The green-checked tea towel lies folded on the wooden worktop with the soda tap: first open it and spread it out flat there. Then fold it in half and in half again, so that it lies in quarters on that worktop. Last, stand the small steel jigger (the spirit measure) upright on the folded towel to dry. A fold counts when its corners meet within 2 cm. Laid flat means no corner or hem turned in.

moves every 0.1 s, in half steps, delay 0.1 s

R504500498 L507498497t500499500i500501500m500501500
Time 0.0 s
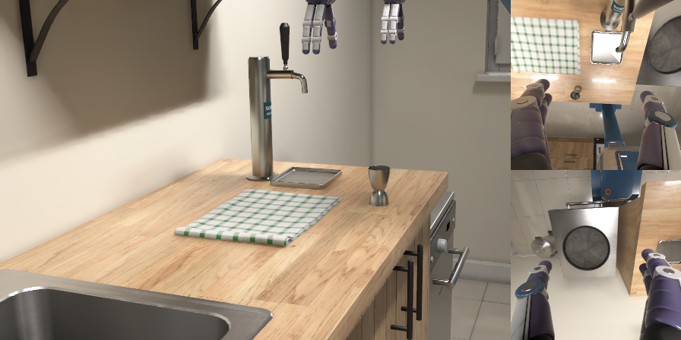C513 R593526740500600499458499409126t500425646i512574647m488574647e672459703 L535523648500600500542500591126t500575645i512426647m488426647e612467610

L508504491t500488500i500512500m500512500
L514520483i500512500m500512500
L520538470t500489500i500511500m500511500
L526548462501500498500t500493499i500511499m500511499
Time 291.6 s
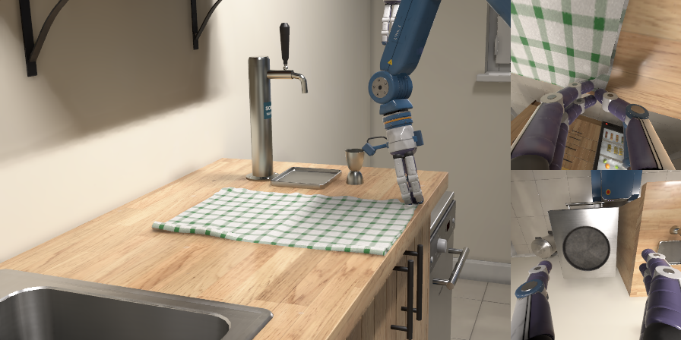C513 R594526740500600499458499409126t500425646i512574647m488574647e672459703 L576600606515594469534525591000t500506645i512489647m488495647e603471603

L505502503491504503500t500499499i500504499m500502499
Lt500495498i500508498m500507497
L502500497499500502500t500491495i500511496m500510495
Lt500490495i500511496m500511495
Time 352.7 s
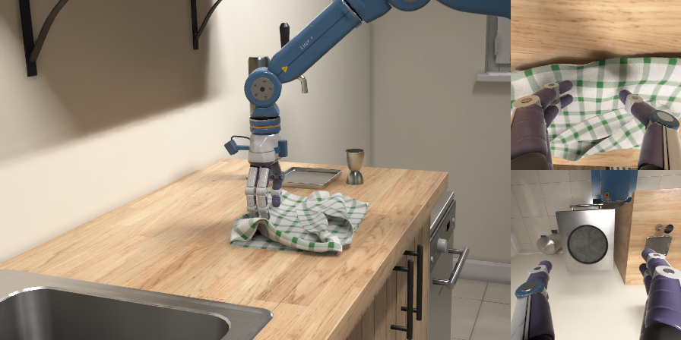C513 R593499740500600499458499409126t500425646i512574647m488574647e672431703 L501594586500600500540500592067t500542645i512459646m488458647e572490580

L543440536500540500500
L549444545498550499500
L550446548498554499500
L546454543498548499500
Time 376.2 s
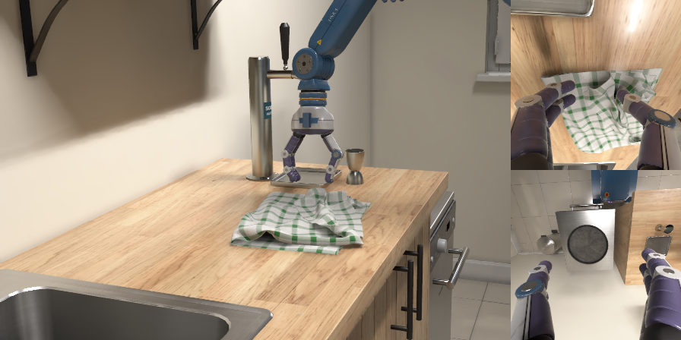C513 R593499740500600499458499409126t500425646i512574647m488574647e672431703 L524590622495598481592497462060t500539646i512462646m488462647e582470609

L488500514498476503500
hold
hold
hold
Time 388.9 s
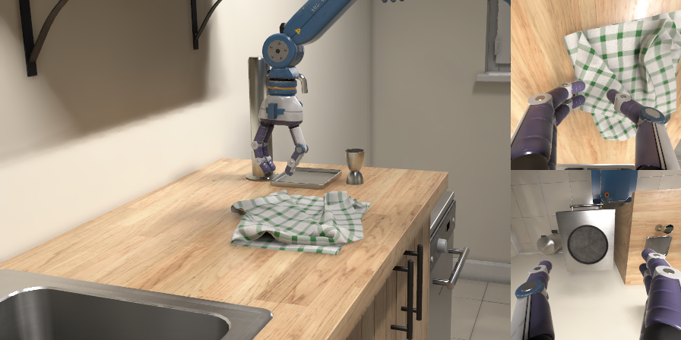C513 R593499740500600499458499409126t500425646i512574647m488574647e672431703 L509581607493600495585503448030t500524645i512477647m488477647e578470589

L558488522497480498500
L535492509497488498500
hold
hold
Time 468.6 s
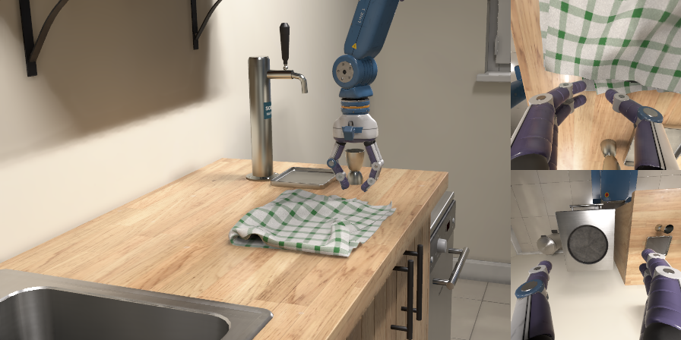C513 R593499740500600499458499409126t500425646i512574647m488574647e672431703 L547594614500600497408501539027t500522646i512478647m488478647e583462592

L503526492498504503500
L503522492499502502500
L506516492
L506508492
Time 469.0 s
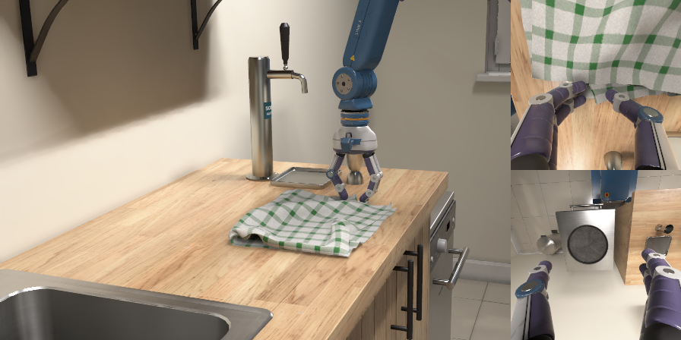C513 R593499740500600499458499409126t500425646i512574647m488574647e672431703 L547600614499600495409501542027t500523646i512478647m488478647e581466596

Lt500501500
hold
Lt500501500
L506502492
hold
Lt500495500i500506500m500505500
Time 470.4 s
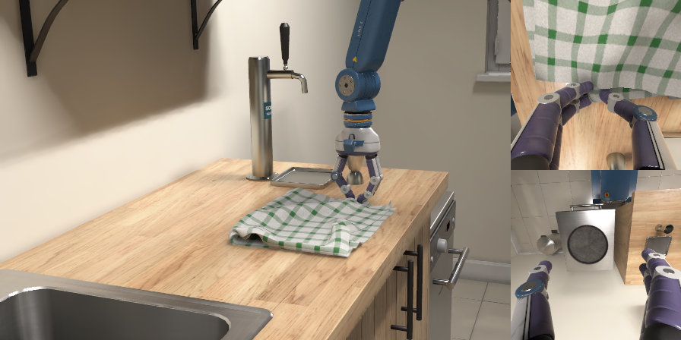C513 R593499740500600499458499409126t500425646i512574647m488574647e672431703 L548600613498600495409500542003t500510643i512491645m488489645e581466596

Lt500490496i500508497m500508497
L509500490498498499500t500493497i500506498m500506498
Lt500496499i500504499m500503499
Lt500498500i500502500m500502500
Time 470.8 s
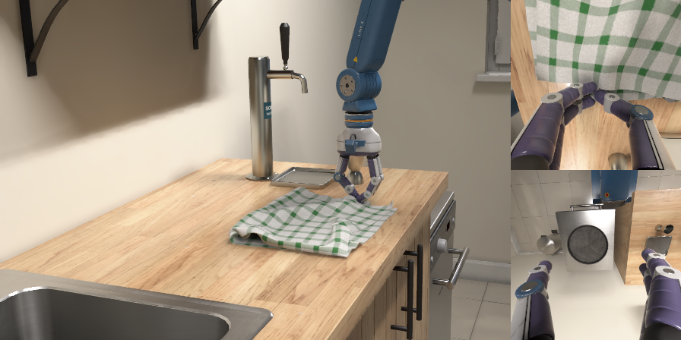C513 R594499740500600499458499409126t500425646i512574647m488574647e672431703 L549600613499600495409501542000t500507642i512493644m488492644e581466596

Lt500499500i500501500m500501500
Lt500501501m500500501
Lt500502501i500500501m500499501
Lt500502501i500499501
Lt500502501
Li500498501m500498501
L504498491t500502501
L506494492
L506492492
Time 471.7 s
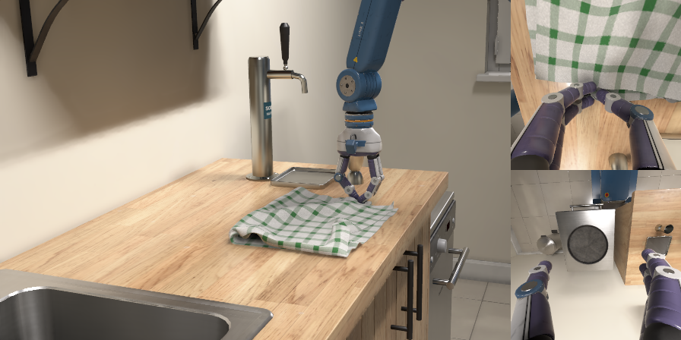C513 R593499740500600499458499409126t500425646i512574647m488574647e672431703 L549600613499600495409501542001t500509644i512492646m488491646e581466596

L507492490t500502501
hold
L506496492
hold
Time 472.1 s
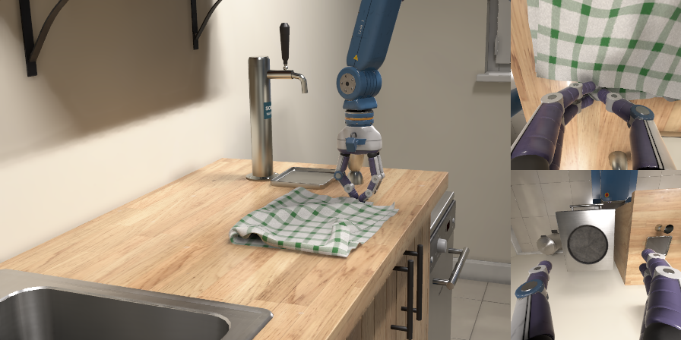C513 R593499740500600499458499409126t500425646i512574647m488574647e672431703 L549599613499600495409501542004t500511645i512491646m488490646e581465595

hold
L507486490i500499500
L508474488499496502500t500503500i500496500m500497500
L509468487499482502500t500508501i500491501m500492501
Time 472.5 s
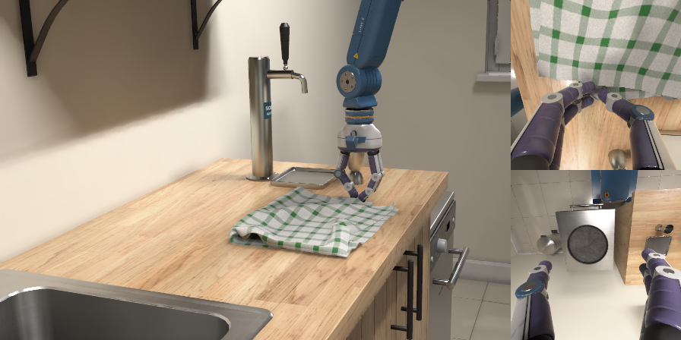C513 R593499740500600499458499409126t500425646i512574647m488574647e672431703 L549597613499600495409501542004t500512645i512491646m488490646e582465595

L510468485499464502500t500511500i500488500m500489500
L511474481502440501500i500490500
L508480477502418501500t500505500
L507484476502408501500
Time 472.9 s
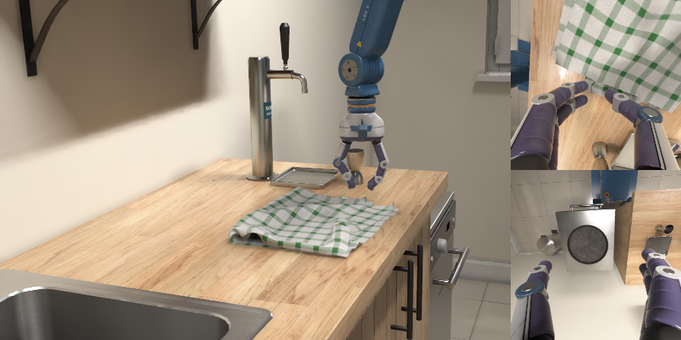C513 R594499740500600499458499409126t500425646i512574647m488574647e672431703 L550592611500600496400500510025t500522645i512480646m488480646e584460590

L507486476501406503500
L510486475501406503500
L512486475501404503500
L512486475502404501500
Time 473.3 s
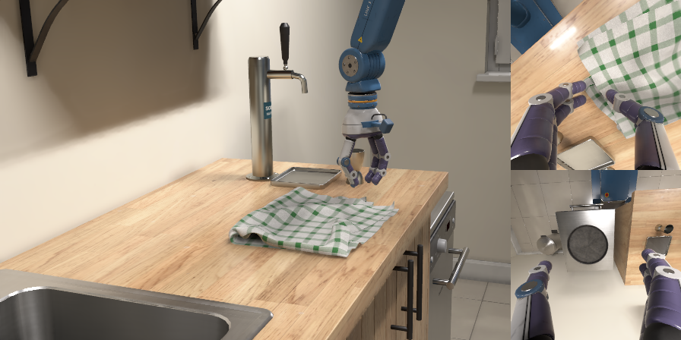C513 R593499740500600499458499409126t500425646i512574647m488574647e672431703 L551589608501600498417500445028t500523646i512478646m488478646e585459582

L511488473502404501500
L512492472499404502500
L513496473499404502500
L516500472499404502500
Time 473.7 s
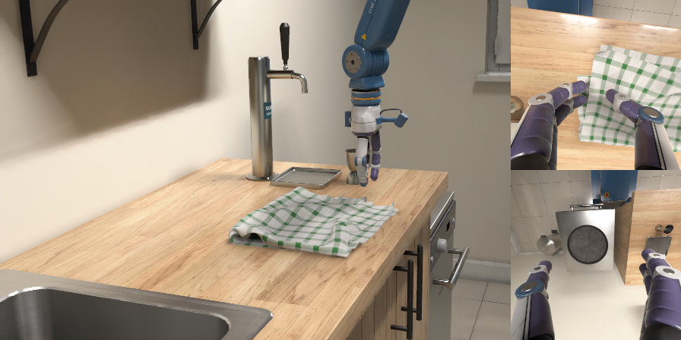C513 R593499740500600499458499409126t500425646i512574647m488574647e672431703 L552587605500600500471500404028t500523646i512478646m488478646e587459573

L519502472498402499500
L520502470498402499500
L518502469498404499500
L518502469498402499500
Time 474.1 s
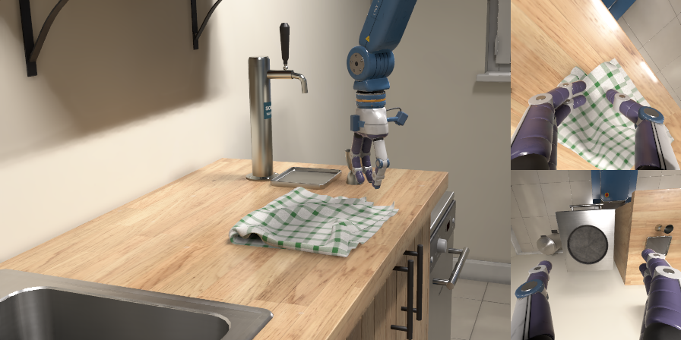C513 R593499740500600499458499409126t500425646i512574647m488574647e672431703 L554588601500600500540500408028t500523646i512478646m488478646e587461566

L519502472498408499500
L520500475497418501500
L518500476497436501500
L515498481498462499500
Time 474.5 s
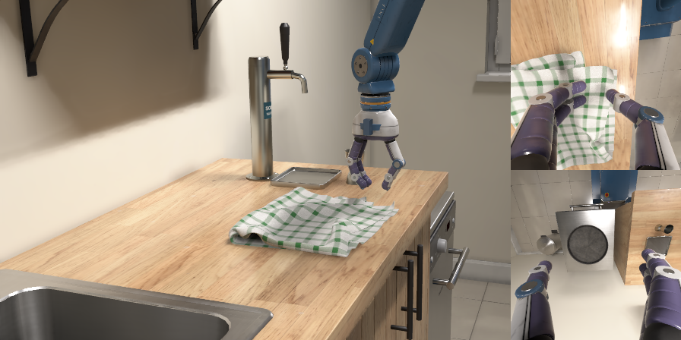C513 R593499740500600499458499409126t500425646i512574647m488574647e672431703 L555589597500600500586500448028t500523646i512478646m488478646e589463558

hold
hold
hold
L506502502500488500500t500499500i500501500m500501500
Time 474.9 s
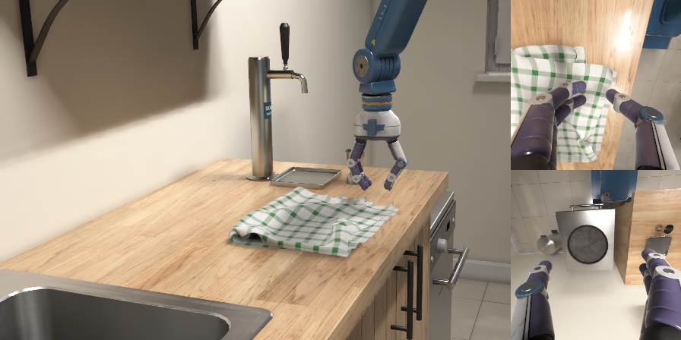C513 R593499740500600499458499409126t500425646i512574647m488574647e672431703 L556589597501600500591499458028t500523646i512478646m488478646e589464556

L501504513500476500500
L496504524499466502500
L495506533499460502500
L493508536500458500500
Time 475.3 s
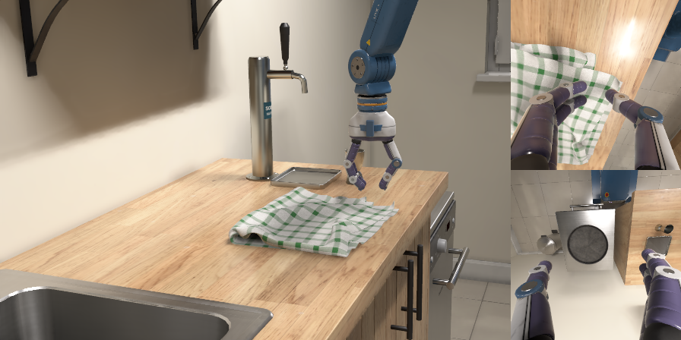C513 R593499740500600499458499409126t500425646i512574647m488574647e672431703 L554590602500600500597500476026t500522646i512479646m488479646e587462566

L491508535500458500500
L494506527502462501500
L497504519502470501500
L500500507502482501500
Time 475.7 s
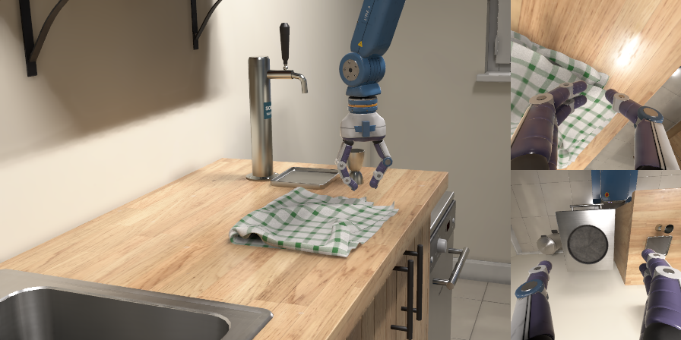C513 R593499740500600499458499409126t500425646i512574647m488574647e672431703 L550592610500600499600500504026t500522646i512479646m488479646e584460583

hold
hold
hold
L507502493499486502500
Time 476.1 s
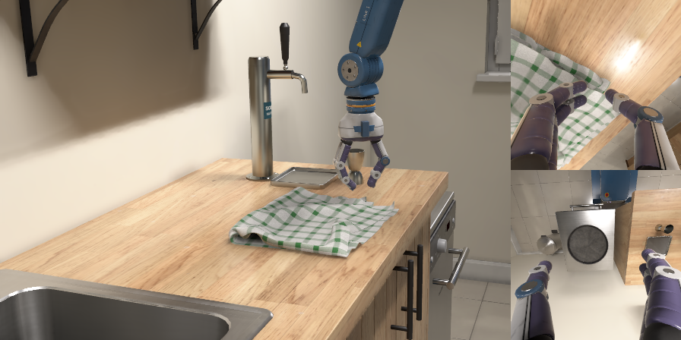C513 R593499740500600499458499409126t500425646i512574647m488574647e672431703 L550592612500600500600500509026t500522646i512479646m488479646e584460586

L508504496499470502500
L508506498498458503500
L509508501498452503500
L510510499498454503500
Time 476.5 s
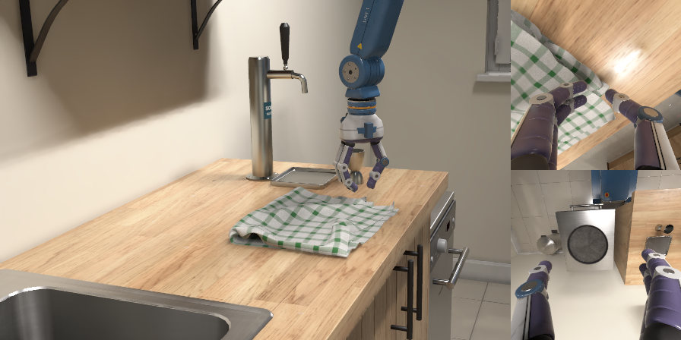C513 R593499740500600499458499409126t500425646i512574647m488574647e672431703 L550593613499600500595501531026t500522646i512479646m488479646e584461588

L508514498499460502500
L509518494499472502500
L506520492499486502500
L506518492
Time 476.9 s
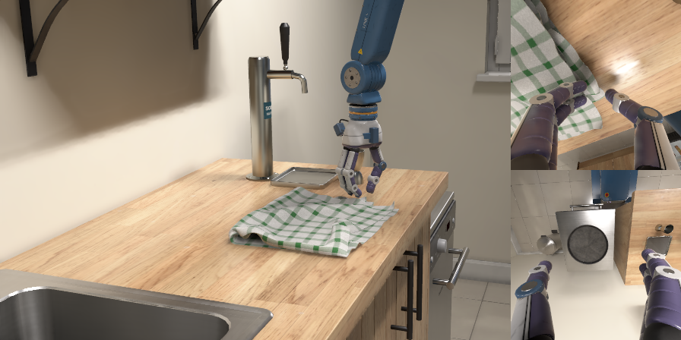C513 R593499740500600499458499409126t500425646i512574647m488574647e672431703 L551597614498600499584502554026t500522646i512479646m488479646e583463593

L507516490
hold
hold
L507498490
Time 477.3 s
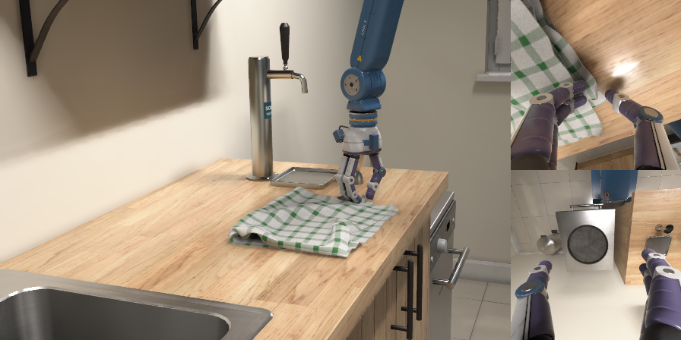C513 R593499740500600499458499409126t500425646i512574647m488574647e672431703 L551600614498600499584502554026t500522646i512479646m488479646e581465594

hold
Lt500495500i500505500m500504500
hold
Lt500495500
Lt500495500i500505500m500504500
Lt500495500i500505500m500504500
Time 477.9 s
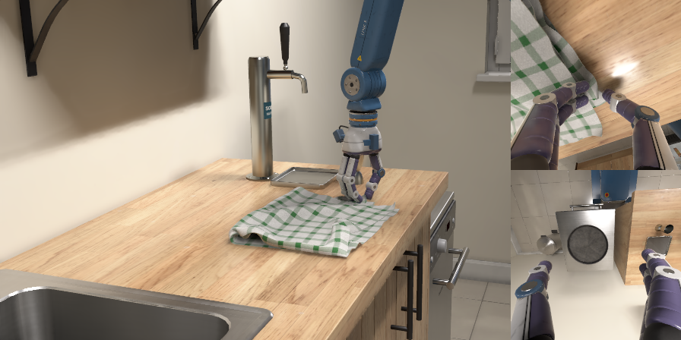C513 R593499740500600499458499409126t500425646i512574647m488574647e672431703 L551600614498600499584502554018t500518646i512483646m488482646e581465594

Lt500495500m500504500
Lt500495500i500505500m500504500
Lt500495500i500505500m500504500
Lt500495500i500505500m500504500
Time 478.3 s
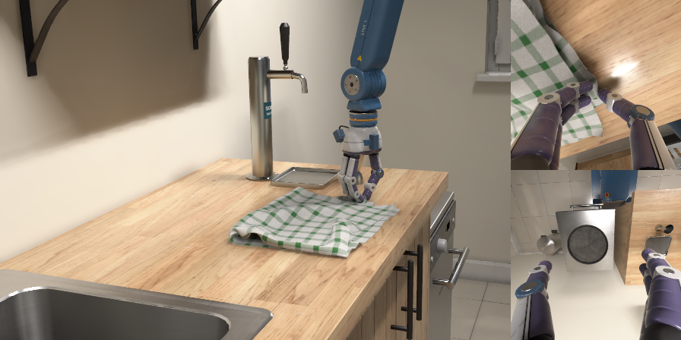C513 R593499740500600499458499409126t500425646i512574647m488574647e672431703 L551600614498600499584502554008t500512646i512488647m488486646e581465594

Lt500495500i500505500m500504500
Lt500495500i500505500m500504500
Lt500494500i500505500m500505500
Lt500494499i500507499m500505500
Lt500498499i500508499m500506500
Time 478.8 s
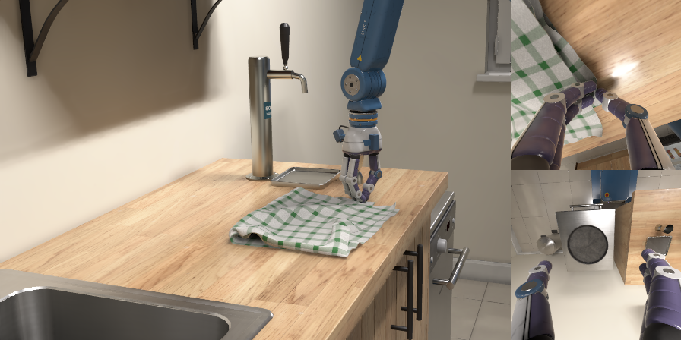C513 R593499740500600499458499409126t500425646i512574647m488574647e672431703 L551600614498600499584502554000t500507647i512492648m488490647e581465594

Li500504498m500507499
Lm500508499
Lt500492497i500506498m500505498
Lt500488495i500509496m500507496
Lt500484493i500513495m500509495
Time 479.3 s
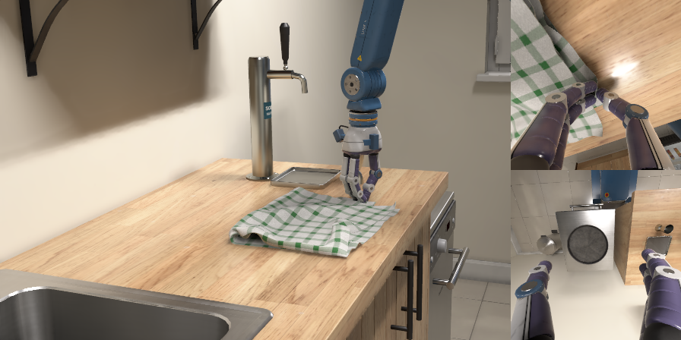C513 R593499740500600499458499409126t500425646i512574647m488574647e672431703 L551600614498600499584502554000t500509647i512494648m488494648e581465594

Lt500484492i500513494m500510495
Lt500488494
L505498489
hold
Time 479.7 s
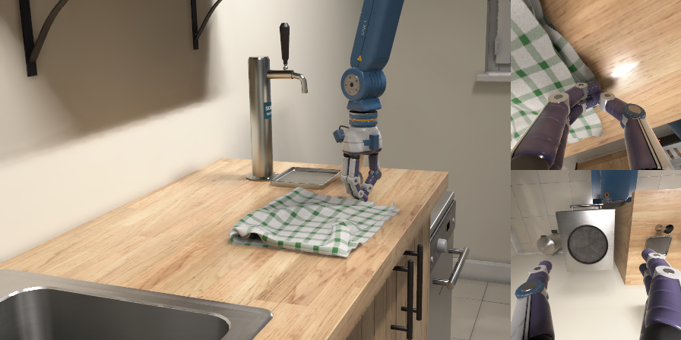C513 R593499740500600499458499409126t500425646i512574647m488574647e672431703 L551600614498600499584502554000t500503645i512498647m488496646e581465594

hold
hold
L505498489
hold
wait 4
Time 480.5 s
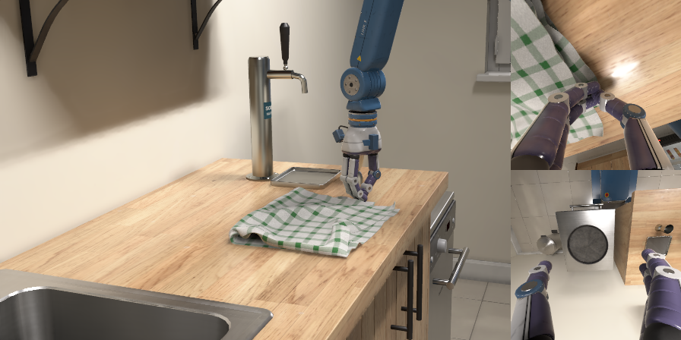C513 R593499740500600499458499409126t500425646i512574647m488574647e672431703 L551600614498600499584502554000t500503645i512498647m488496646e581465594

hold
L508492488
L508484488500502500500
L510480485500506500500
L513482485497508501500t500490495
L516486484497508501500
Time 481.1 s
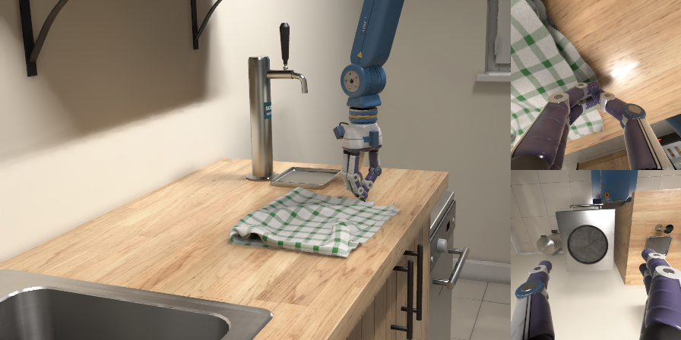C513 R593499740500600499458499409126t500425646i512574647m488574647e672431703 L551597614499600499585502553000t500503645i512498647m488496646e582463592

L520492485499510502500
L521500483500510500500
L518508483500510500500t500502500i500499499m500499500
L516512487497508501500i500499500
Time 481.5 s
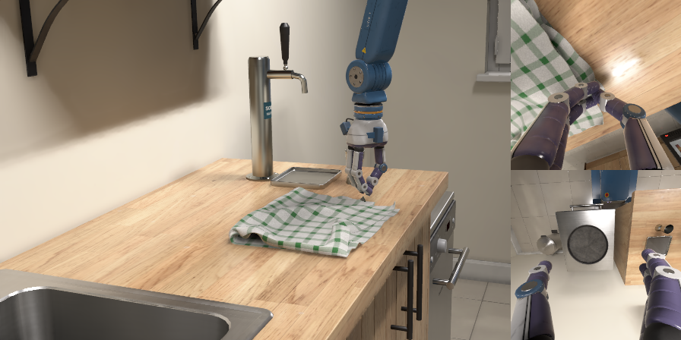C513 R593499740500600499458499409126t500425646i512574647m488574647e672431703 L553596613498600499589502546000t500503645i512498647m488496646e583462590

L512510489497506501500
L509506490t500494498i500506499m500503499
Lt500490496i500509497m500506498
Lt500488495i500510496m500508497
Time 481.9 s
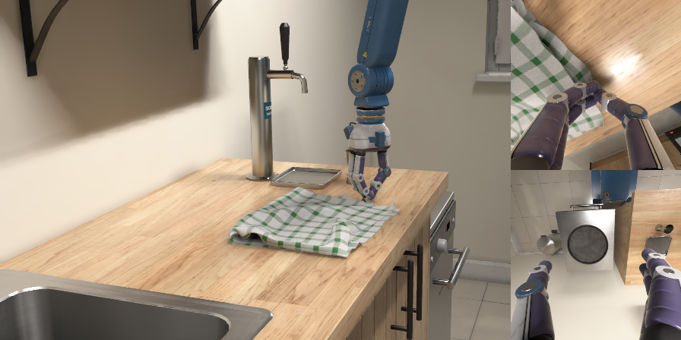C513 R593499740500600499458499409126t500425646i512574647m488574647e672431703 L555598612499600499591502542000t500505645i512496647m488495646e582463591

hold
hold
hold
hold
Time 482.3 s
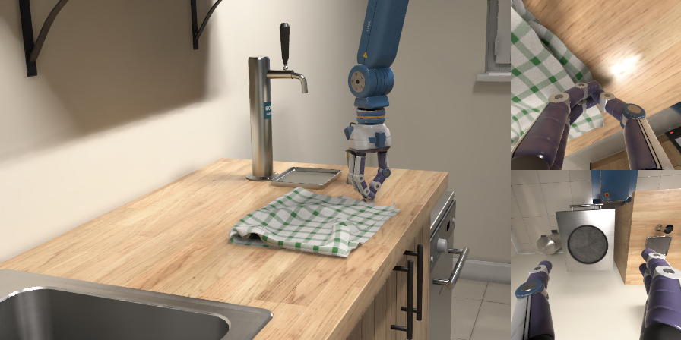C513 R593499740500600499458499409126t500425646i512574647m488574647e672431703 L555598612499600499591502542000t500502645i512498647m488496646e582463591

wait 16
L508498488
L505494486500506500500t500494496i500506496m500504497
L504490483500512500500t500505499i500495499m500494500
L503486481500516500500t500517500i500485500m500487500
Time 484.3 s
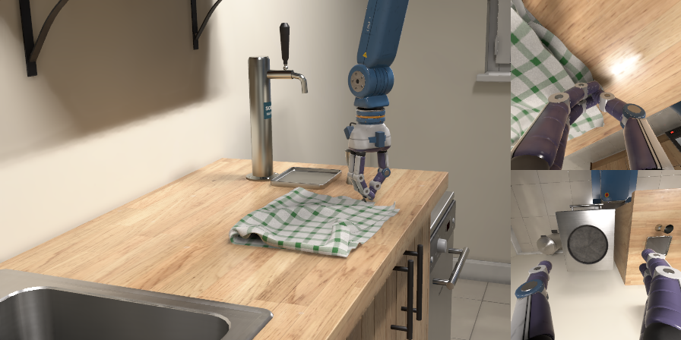C513 R593499740500600499458499409126t500425646i512574647m488574647e672431703 L554598612499600499591501541000t500503645i512498647m488496646e582463590

L502484479501520498500i500487500m500486501
L501484481499526497500t500516501i500485501m500486501
L500486483498530499500
L500488486499536502500
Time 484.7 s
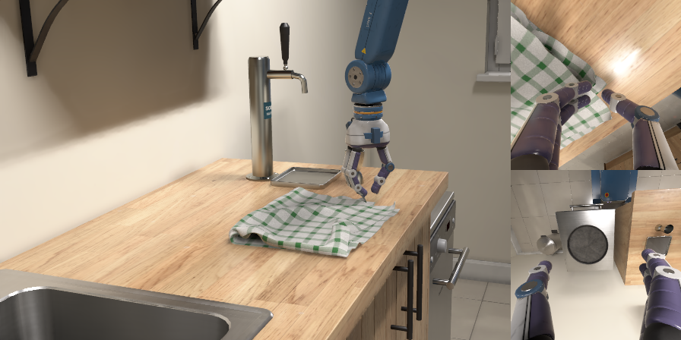C513 R593499740500600499458499409126t500425646i512574647m488574647e672431703 L553595610500600500596500527018t500519645i512484646m488483646e583462585

L500490486499538502500i500497500
L500492486498538499500
L500492486498538499500
L502492487500540500500
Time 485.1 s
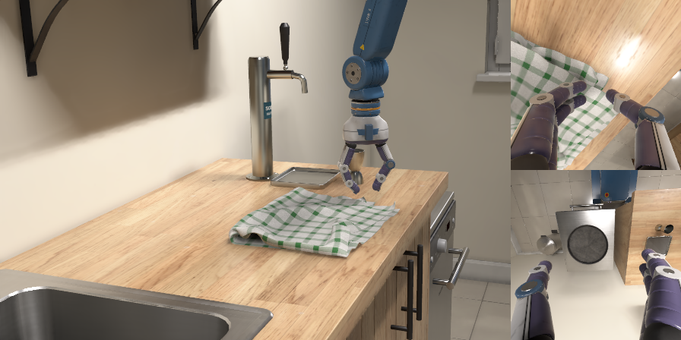C513 R593499740500600499458499409126t500425646i512574647m488574647e672431703 L552593609500600500600500500028t500523645i512478647m488478647e584461583

L502492487499538502500
L502492487499534502500
L503492488497526501500
L505496489498514499500
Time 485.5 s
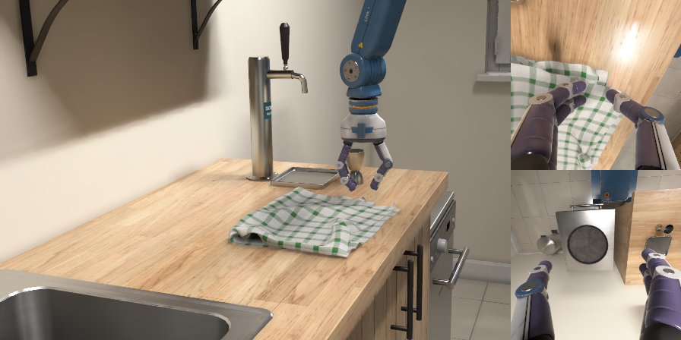C513 R593499740500600499458499409126t500425646i512574647m488574647e672431703 L551592609500600500596500472028t500523645i512478647m488478647e584461582

hold
hold
L507498490499500502500
hold
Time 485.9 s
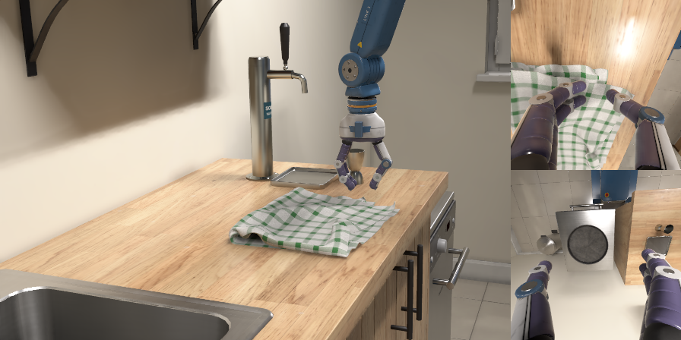C513 R593499740500600499458499409126t500425646i512574647m488574647e672431703 L550592609501600500594499466028t500523645i512478647m488478647e584461582

hold
L508500496499502502500t500496500i500503500m500503500
L509504501501504503500t500496499i500504499m500504499
L511510505501506506500t500497500i500503500m500503500
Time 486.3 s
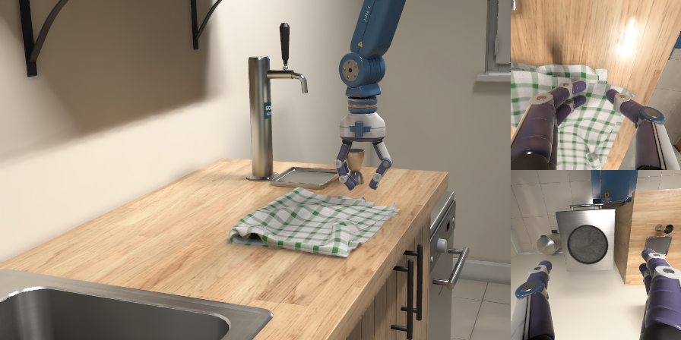C513 R593499740500600499458499409126t500425646i512574647m488574647e672431703 L550592609500600500594500465027t500523645i512478647m488479647e584461582

L513512506501506506500t500495499i500505499m500505499
L514512507501506506500t500501500i500500501m500499500
L514512507503506507500t500501501i500499500m500499500
L512514503502506504500i500499500
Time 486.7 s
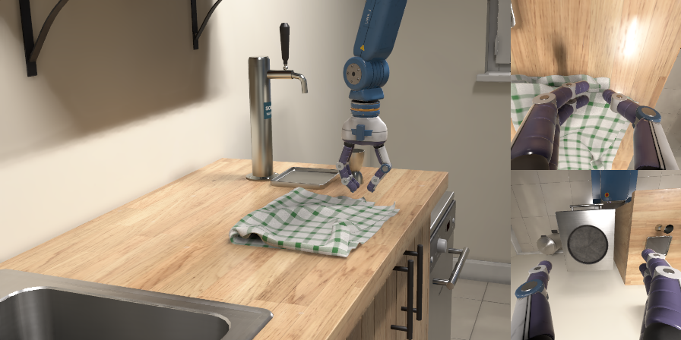C513 R593499740500600499458499409126t500425646i512574647m488574647e672431703 L551594613497600501592503461018t500518645i512483646m488483646e584461588

L509516497501504503500
L510518492
L511518488
L510516485
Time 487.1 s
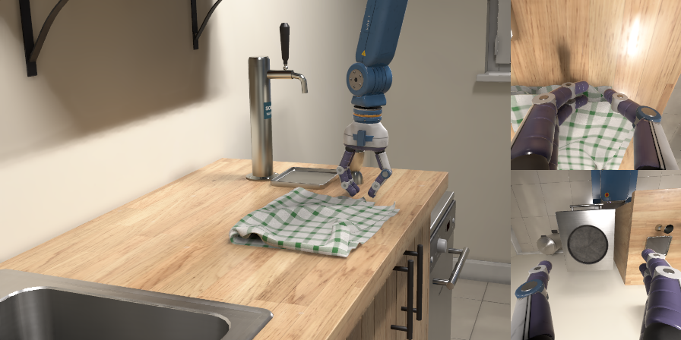C513 R593499740500600499458499409126t500425646i512574647m488574647e672431703 L552598615495600502591506458022t500520646i512482646m488481646e582463592

L509512487
L511506488
hold
hold
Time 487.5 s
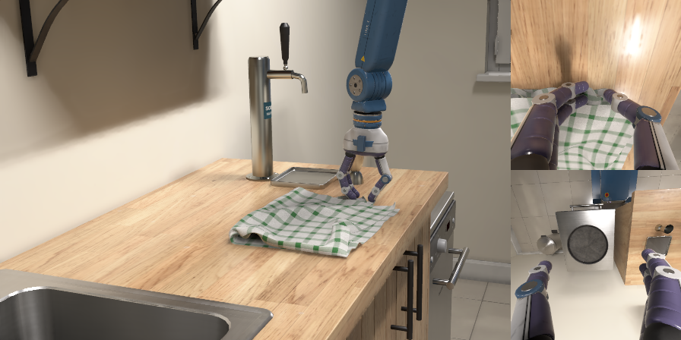C513 R594499740500600499458499409126t500425646i512574647m488574647e672431703 L552600615495600502591506458021t500520645i512482646m488481646e581465592

hold
L512502486501500503500t500495500i500505500m500504500
L513504487502500504500
L514504486502500504500m500504500
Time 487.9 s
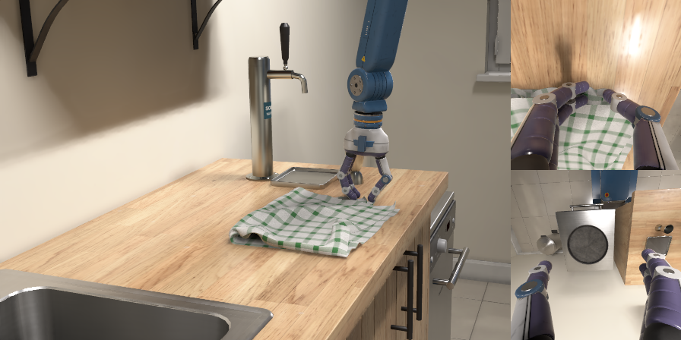C513 R594499740500600499458499409126t500425646i512574647m488574647e672431703 L552600615494600503590506458017t500517645i512484647m488482646e581465592

L517504485t500497500i500504500m500505500
L518504483499500504500t500498499i500502499m500502499
L521504483501500506500t500490496i500509497m500509497
L521504483t500483492i500514494m500514494
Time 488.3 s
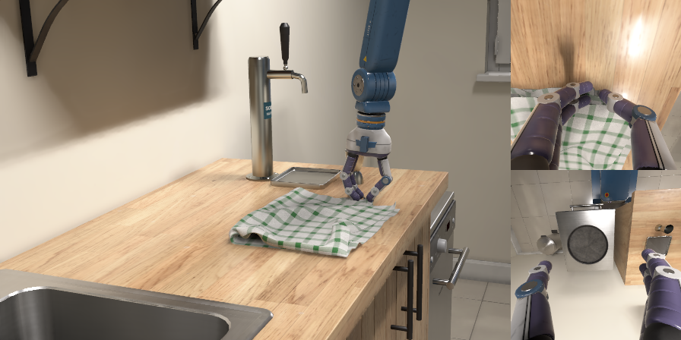C513 R594499740500600499458499409126t500425646i512574647m488574647e672431703 L552600614492600504590509458008t500512644i512488646m488486646e581465591

L523504484t500485493i500512495m500512495
L522504486501500503500t500493497i500506498m500507498
L521504487t500498500i500502500m500503500
Lt500500501i500500501m500501500
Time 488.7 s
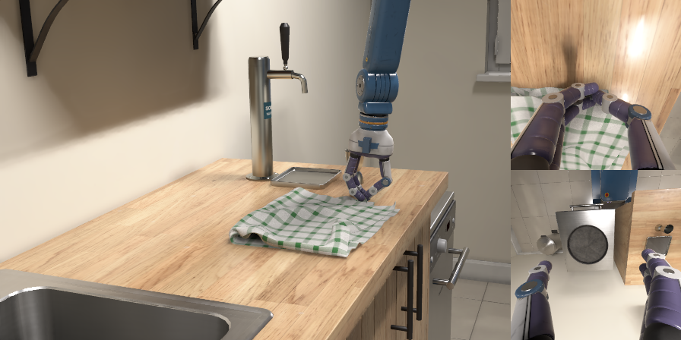C513 R593499740500600499458499409126t500425646i512574647m488574647e672431703 L553600614491599505590510458000t500503641i512496643m488494644e581465590

Lt500501502i500500501m500500501
Lt500502502i500499501m500499501
Lt500503502i500499501m500499501
Lm500499501
Lt500503502i500499501
Li500499501m500498501
L519504486t500501500m500499500
Lt500496498i500504498m500502499
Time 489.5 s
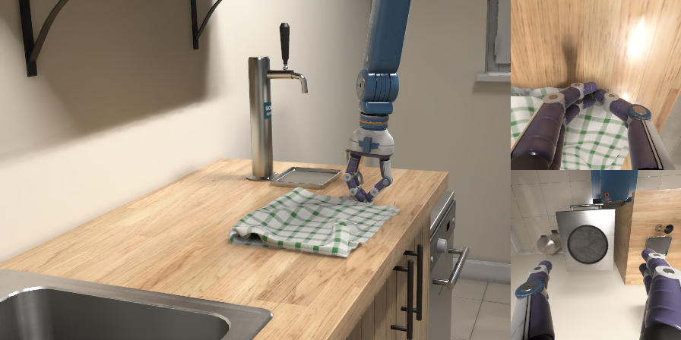C513 R593499740500600499458499409126t500425646i512574647m488574647e672431703 L553600614491599505590510458000t500508645i512493646m488492645e581465590

Lt500491496i500508497m500506498
Lt500490495i500508496m500507497
Lt500492496
Lm500506498
Lt500493497
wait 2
Li500506498
L519502486
L519498486499502502500
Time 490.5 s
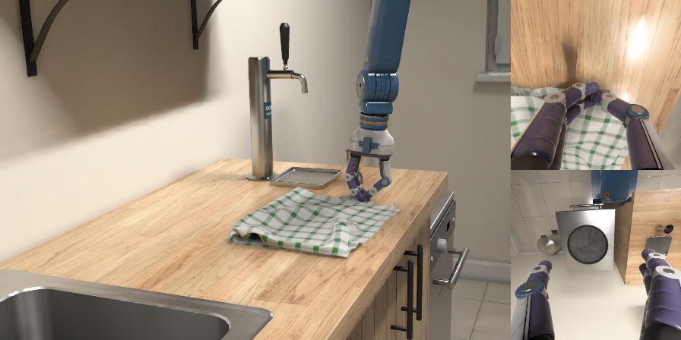C513 R593499740500600499458499409126t500425646i512574647m488574647e672431703 L553600614491599505590510459000t500503643i512496645m488494645e581465590

L520492485m500506498
L522488486
L519488486t500493497
L517490485
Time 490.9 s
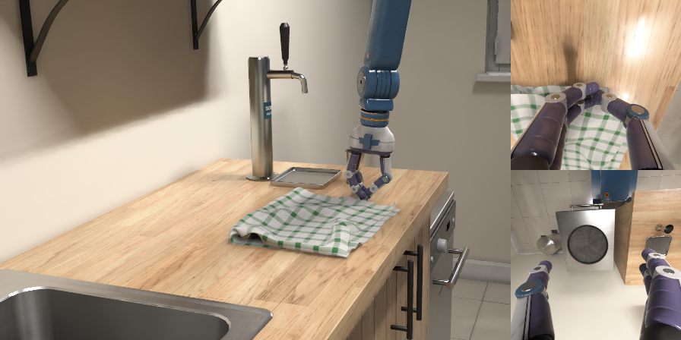C513 R593499740500600499458499409126t500425646i512574647m488574647e672431703 L553598614491599505590510458000t500503643i512497645m488495645e582463588

L517494485m500506497
Lt500492496i500507497
hold
hold
